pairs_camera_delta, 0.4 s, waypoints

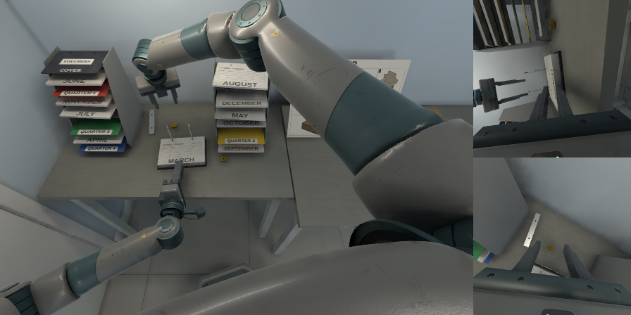R -272 -212 833, -14 23 96, 93 -31 21, 61. L -207 35 786, -8 -67 74, 2 74 67, 19. Base. Camera 715, 0 -56 -83

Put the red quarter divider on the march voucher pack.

R: position x=+0 y=+0 z=+0 | L: position x=-26 y=-13 z=-10 rotation rx=+1.2 ry=+0.1 rz=+0.5 | base forward=+0 left=+0 turn_left=+0.0
